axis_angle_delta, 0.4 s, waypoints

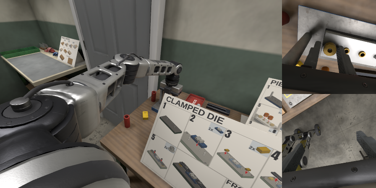R 305 -461 369, 0 0 -100, 0 -100 0, 110. L 565 408 71, 0 0 -100, 21 -98 0, 34. Base. Head 52 36. Camera 94 69 523, 50 64 -58, 79 -62 0

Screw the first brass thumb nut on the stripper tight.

right position: 0.0 0.0 0.0
left position: 0.0 0.0 0.0; gripper: 0.0
head: -0.1 0.0
